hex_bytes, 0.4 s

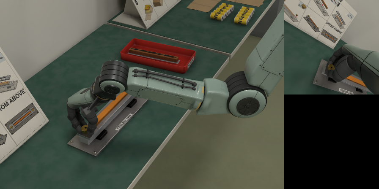R -199 818 907, 0 100 0, -76 0 64, 17, tips 19 38 148, 30 73 149, 8 75 149, -14 51 67. Camera 1737, -2 61 79, 100 4 0

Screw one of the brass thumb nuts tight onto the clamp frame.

7FE7FE7F480C7F285AFBC800800800800800800800800800800800800
